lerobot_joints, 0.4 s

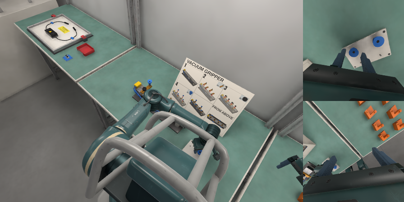R joints 118 71 -94 109 -74 108 -107, 387 -350 276, 0 0 -100, -55 -83 0, 110. L joints 84 9 -98 93 -96 81 -51, 403 -37 43, 0 0 -100, -70 72 0, 46. Torso joints 416. Base. Camera -25 -32 923, 48 37 -80, 61 -79 0
{"right_j1.pos": 117.7, "right_j2.pos": 71.3, "right_j3.pos": -93.8, "right_j4.pos": 108.7, "right_j5.pos": -74.1, "right_j6.pos": 108.1, "right_j7.pos": -106.8, "right_grip.pos": 100, "left_j1.pos": 84.1, "left_j2.pos": 8.9, "left_j3.pos": -97.8, "left_j4.pos": 93.1, "left_j5.pos": -96.3, "left_j6.pos": 81.5, "left_j7.pos": -50.9, "left_grip.pos": 42, "t1.pos": 416.4, "forward.pos": 0.0, "left.pos": 0.0, "turn_left.pos": 0.0}

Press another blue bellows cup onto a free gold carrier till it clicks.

{"right_j1.pos": 117.7, "right_j2.pos": 71.3, "right_j3.pos": -93.9, "right_j4.pos": 108.7, "right_j5.pos": -74.1, "right_j6.pos": 108.1, "right_j7.pos": -106.8, "right_grip.pos": 100, "left_j1.pos": 82.9, "left_j2.pos": 8.7, "left_j3.pos": -98.8, "left_j4.pos": 92.3, "left_j5.pos": -97.5, "left_j6.pos": 80.3, "left_j7.pos": -51.1, "left_grip.pos": 43, "t1.pos": 416.4, "forward.pos": 0.0, "left.pos": 0.1, "turn_left.pos": 0.0}
